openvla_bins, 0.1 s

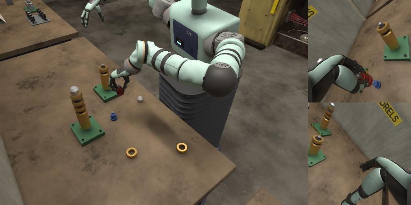R -292 -392 1064, 0 73 68, -75 45 -48, 81, tips 13 -10 103, 18 89 104, 3 89 105. L -137 -56 872, -5 73 68, 100 4 2, 13, tips 13 -26 104, 21 -51 105, 4 -52 105. Base. Camera 705, 0 -73 -68

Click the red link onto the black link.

128 128 128 128 128 128 255 128 128 128 128 128 128 128 128 128 119 112 133 128 128 130 0 128 128 128 128 128 128 128 128 128 128 128 128
